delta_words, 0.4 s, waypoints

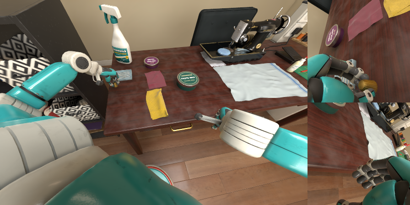R 199 303 141, 5 100 7, 58 -9 81, 30, tips 10 11 82, 14 50 82, 3 51 83, -8 51 80, -18 53 72. L -175 327 337, 0 100 0, -69 0 -72, 9, tips 10 -21 82, 13 -40 83, 3 -39 82, -8 -34 81, -18 -35 72. Camera 1138, 0 81 58, 100 0 0

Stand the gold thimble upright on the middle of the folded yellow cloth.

R right 0 close 1t500500500i500499500m500499500r500500500l500500500 L right 70 up 24 near 23 cw 14 close 9t501491497i500506498m500502499l500500500
